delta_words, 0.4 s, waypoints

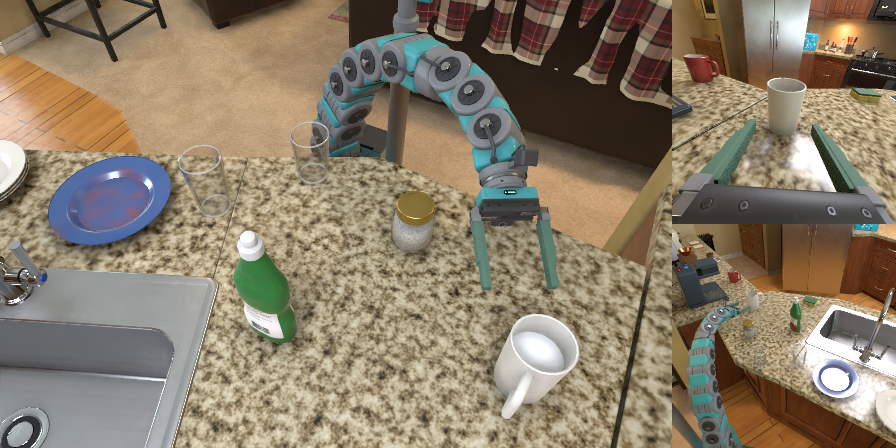R 237 577 360, -1 28 -96, -100 0 1, 80. Camera 1570, -3 78 63, 100 3 0

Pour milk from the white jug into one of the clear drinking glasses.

R left 2 down 11 near 44
